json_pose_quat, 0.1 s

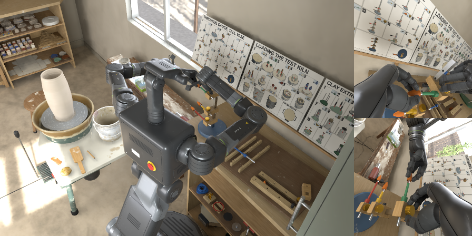R 473 108 313, 39 -23 -89, 49 87 0, 18, tips 15 31 124, 24 65 126, 6 63 125, -10 42 57, -22 41 51. L 501 218 284, -24 -91 -34, -97 26 0, 8, tips 15 -35 125, 23 -58 125, 6 -59 126, -10 -43 56, -22 -42 51. Base. Camera -604 -685 1315, 53 51 -67, 69 -72 0
{"right": {"position": [0.473, 0.108, 0.313], "rotation": [0.224, 0.246, 0.941, -0.061], "gripper": 0.018, "thumb": [0.015, 0.031, 0.124], "index": [0.024, 0.065, 0.126], "middle": [0.006, 0.063, 0.125], "ring": [-0.010, 0.042, 0.057], "little": [-0.022, 0.041, 0.051]}, "left": {"position": [0.501, 0.218, 0.284], "rotation": [0.454, 0.499, -0.650, 0.350], "gripper": 0.008, "thumb": [0.015, -0.035, 0.125], "index": [0.023, -0.058, 0.125], "middle": [0.006, -0.059, 0.126], "ring": [-0.010, -0.043, 0.056], "little": [-0.022, -0.042, 0.051]}, "base": [0.000, 0.000, 0.000]}

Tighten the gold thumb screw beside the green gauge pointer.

{"right": {"position": [0.473, 0.109, 0.313], "rotation": [0.216, 0.368, 0.900, -0.087], "gripper": 0.003, "thumb": [0.016, 0.039, 0.122], "index": [0.023, 0.059, 0.124], "middle": [0.006, 0.059, 0.124], "little": [-0.021, 0.041, 0.051]}, "left": {"position": [0.502, 0.219, 0.283], "gripper": 0.000, "thumb": [0.014, -0.044, 0.122], "index": [0.022, -0.055, 0.124], "middle": [0.006, -0.053, 0.123]}}
